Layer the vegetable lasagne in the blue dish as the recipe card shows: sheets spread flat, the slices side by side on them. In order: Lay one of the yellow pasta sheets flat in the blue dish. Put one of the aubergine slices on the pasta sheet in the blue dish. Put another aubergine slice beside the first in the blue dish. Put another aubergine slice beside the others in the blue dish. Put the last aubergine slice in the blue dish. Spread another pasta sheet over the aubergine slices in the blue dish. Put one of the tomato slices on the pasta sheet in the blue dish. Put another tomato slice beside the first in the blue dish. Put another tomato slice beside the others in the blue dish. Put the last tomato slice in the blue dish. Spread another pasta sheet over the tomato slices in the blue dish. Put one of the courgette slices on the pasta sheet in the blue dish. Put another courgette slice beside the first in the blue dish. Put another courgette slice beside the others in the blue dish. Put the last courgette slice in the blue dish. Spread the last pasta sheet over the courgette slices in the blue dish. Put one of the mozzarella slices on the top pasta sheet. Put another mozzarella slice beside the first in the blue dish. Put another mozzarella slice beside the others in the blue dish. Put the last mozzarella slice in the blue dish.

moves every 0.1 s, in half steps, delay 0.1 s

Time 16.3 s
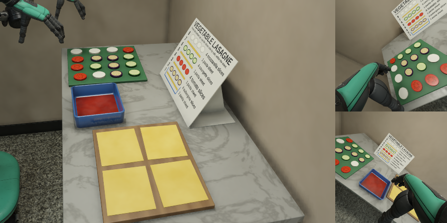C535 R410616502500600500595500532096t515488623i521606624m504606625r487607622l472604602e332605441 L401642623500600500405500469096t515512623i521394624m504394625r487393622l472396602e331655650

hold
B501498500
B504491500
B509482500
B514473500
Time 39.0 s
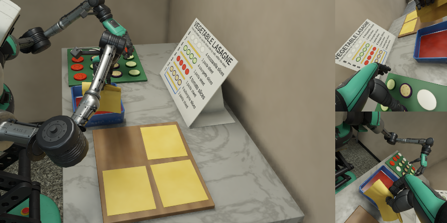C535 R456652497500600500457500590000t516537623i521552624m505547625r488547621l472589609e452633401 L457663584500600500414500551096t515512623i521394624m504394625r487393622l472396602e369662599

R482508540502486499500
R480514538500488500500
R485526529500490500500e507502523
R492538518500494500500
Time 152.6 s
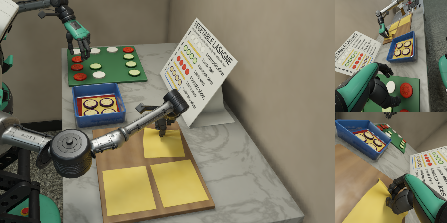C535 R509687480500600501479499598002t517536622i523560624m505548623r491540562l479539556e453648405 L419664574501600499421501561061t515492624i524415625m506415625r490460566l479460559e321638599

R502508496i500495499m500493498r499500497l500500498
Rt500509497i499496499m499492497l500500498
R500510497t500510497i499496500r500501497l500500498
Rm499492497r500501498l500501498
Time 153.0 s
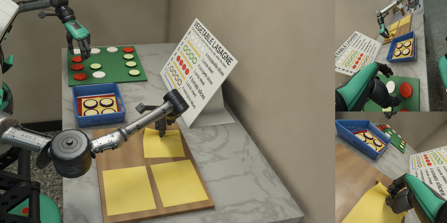C535 R509687480500600501479499598000t517536622i523555623m505546624r490540559l479540553e453648405 L419664574501600499421501561061t515492624i524415625m506415625r490460566l479460559e321638599

Rt500511497i500497499
R502510496i500496499r500501499l500501499
Rt500512496m500493496l500501499
Rt500513496i499495499m500492496r500501499
R502504496t501521491i498491496m500489493r499501499
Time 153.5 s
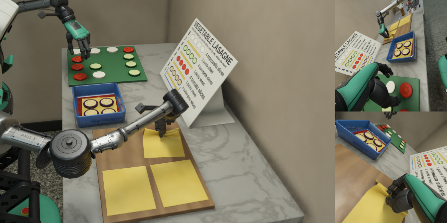C535 R509687480501600501479499598000t517537623i523554624m503545624r490541557l478541551e453648405 L419664574501600499421501561061t515492624i524415625m506415625r490460566l479460559e321638599

R500496497t501522491r499502499
R499482498498498501500i499491496m500488493
R498462501t501523490
R498446501500496500500i498490496
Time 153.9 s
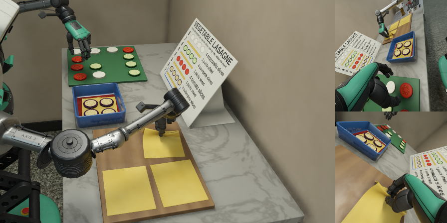C535 R509684480500600500479500598000t518538623i523554624m506546625r490543556l478542551e453647405 L419664574501600499421501561061t515492624i524415625m506415625r490460566l479460559e321638599

R496438501500496500500i498490496
R496434501499494498500
R497432500
R492432499498494501500
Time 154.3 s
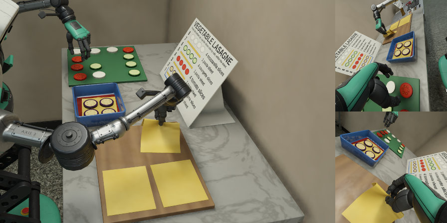C535 R508673480501600500476500597000t518538623i524553624m506546625r490543556l478542551e454643407 L419664574501600499421501561061t515492624i524415625m506415625r490460566l479460559e321638599

R482436497498494501500e500468503
R466446498498492501500t500523490e497476487
R449460497500494500500e493486471
R438480499500492500500
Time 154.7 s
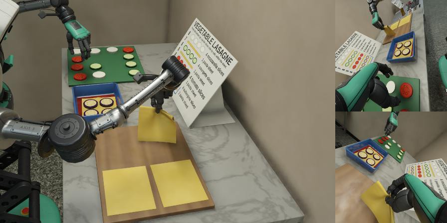C535 R504661480500600499472501596000t518538623i524554624m506546625r490543556l478542551e454637407 L419664574501600499421501561061t515492624i524415625m506415625r490460566l479460559e321638599

R434490497500492500500
R429502498500492503500
R431500500500494503500
R430498502501494502500
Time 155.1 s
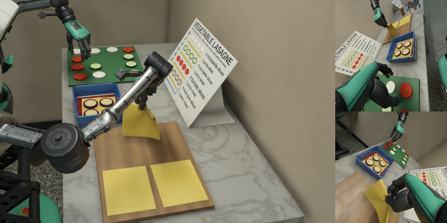C535 R490659479500600499467501594000t518538623i524554624m506546625r490543556l478542551e451639399 L419664574501600499421501561061t515492624i524415625m506415625r490460566l479460559e321638599

R429498504500494500500e485500468
R428496499500492500500
R429494498500492503500
R431494500500492503500
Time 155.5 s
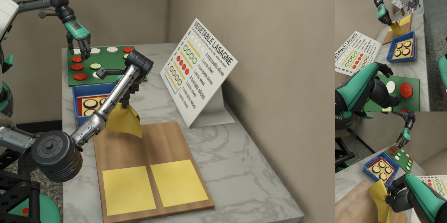C535 R476659480501600499462501593000t518538623i524554624m506546625r490543556l478542551e448639393 L419664574501600499421501561061t515492624i524415625m506415625r490460566l479460559e321638598

R436500506
R445504513500496500500
R455506521500496500500
R467506523
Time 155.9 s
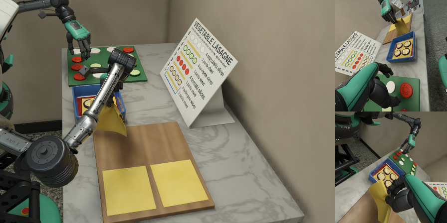C535 R464659481500600499459501591000t518538623i524554624m506546625r490543556l478542551e447640389 L419664574501600499421501561061t515492624i524415625m506415625r490460566l479460559e321638599

R477506520
R488504513501500502500
hold
hold
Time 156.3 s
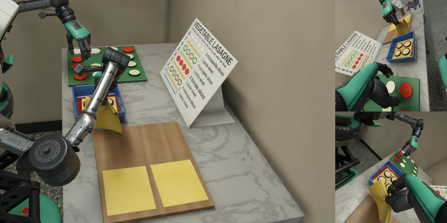C535 R460660485500600499458501591000t518538623i524554624m506546625r490543556l478542551e447640391 L419664574501600499421501561061t515492624i524415625m506415625r490460566l479460559e321638599

hold
hold
hold
hold
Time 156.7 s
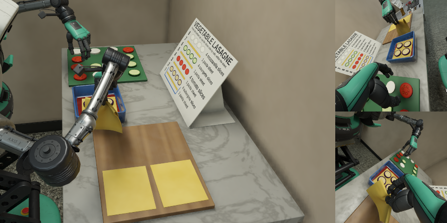C535 R460660485500600499458501591000t518538623i524554624m506546625r490543556l478542551e447641391 L419664574501600499421501561061t515492624i524415625m506415625r490460566l479460559e321638599

hold
hold
hold
hold
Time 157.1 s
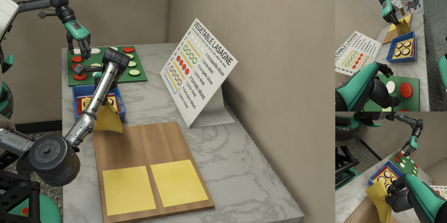C535 R460660485500600499458501591000t518538623i524554624m506546625r490543556l478542551e447641391 L419664574501600499421501561061t515492624i524415625m506415625r490460566l479460559e321638598

hold
hold
hold
hold
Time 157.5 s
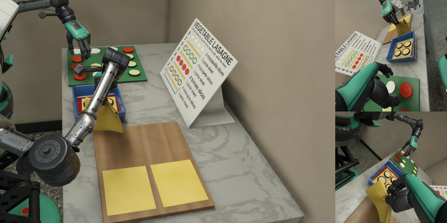C535 R460660485500600499458501591000t518538623i524554624m506546625r490543556l478542551e447641391 L419664574501600499421501561061t515492624i524415625m506415625r490460566l479460559e321638598

hold
hold
hold
hold
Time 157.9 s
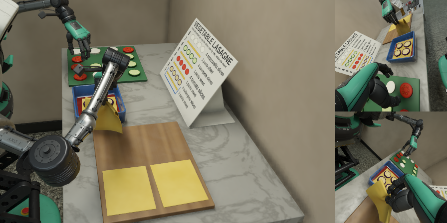C535 R460660485500600499458501591000t518538623i524554624m506546625r490543556l478542551e447641391 L419664574501600499421501561061t515492624i524415625m506415625r490460566l479460559e321638598

hold
hold
hold
hold
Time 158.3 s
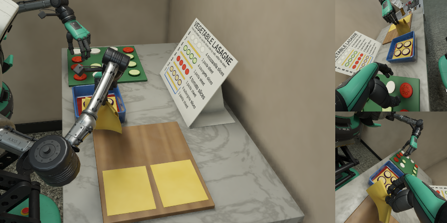C535 R460660485500600499458501591000t518538623i524554624m506546625r490543556l478542551e447641391 L419664574501600499421501561061t515492624i524415625m506415625r490460566l479460559e321638598

hold
hold
hold
hold
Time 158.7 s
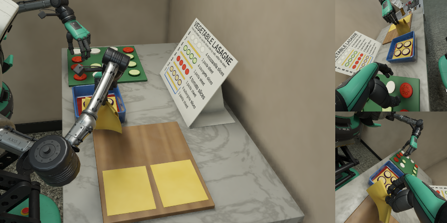C535 R460660485500600499458501591000t518538623i524554624m506546625r490543556l478542551e447641391 L419664574501600499421501561061t515492624i524415625m506415625r490460566l479460559e321638599

hold
hold
hold
hold
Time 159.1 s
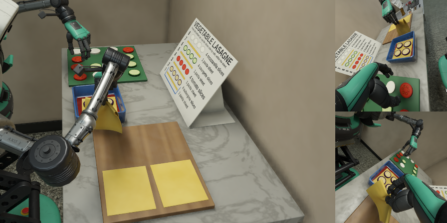C535 R460660485500600499458501591000t518538623i524554624m506546625r490543556l478542551e447641391 L419664574501600499421501561061t515492624i524415625m506415625r490460566l479460559e321638599

hold
hold
hold
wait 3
R497502503e500494500
